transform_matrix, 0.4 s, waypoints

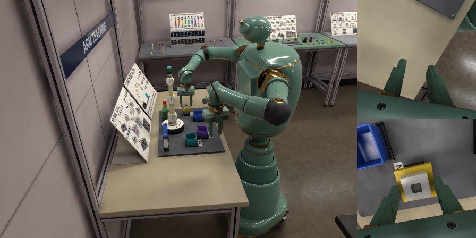R 434 -225 939, 0 3 -100, 100 1 0, 53. L 333 305 1050, -1 0 -100, -98 -21 1, 33. Base. Camera 525 1341 1727, -2 -87 -50, -100 5 -5
right matrix: -0.008 1.000 0.003 0.434 1.000 0.008 0.025 -0.225 0.025 0.003 -1.000 0.939; gripper: 0.053
left matrix: 0.213 -0.977 -0.007 0.333 -0.977 -0.213 0.000 0.305 -0.001 0.007 -1.000 1.050; gripper: 0.033
base: 0.000 0.000 0.000

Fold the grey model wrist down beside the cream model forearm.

right matrix: 0.014 1.000 0.002 0.434 0.999 -0.014 0.034 -0.224 0.034 0.001 -0.999 0.948
left matrix: 0.213 -0.977 -0.007 0.333 -0.977 -0.213 0.000 0.305 -0.001 0.007 -1.000 1.049
